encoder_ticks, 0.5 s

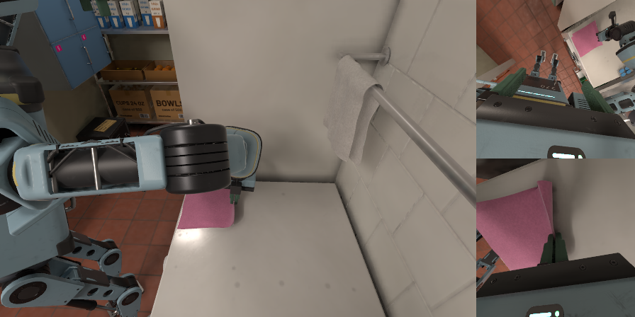R joints -59 133 43 94 107 -54 -9, 471 -330 29, -7 8 -99, 69 -72 -10, 2. L joints 158 0 -87 65 -41 111 -103, 322 -46 561, 0 -1 -100, 1 -100 1, 110. Torso joints 482. Camera 141 -718 633, 51 57 -64, 74 -68 -1
1373,3562,2535,3114,3267,1432,1944,2,3841,2046,1064,2784,1576,3312,874,110,482

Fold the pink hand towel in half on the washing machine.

1314,3572,2574,2975,3346,1394,1796,0,3841,2046,1064,2784,1576,3312,875,110,482
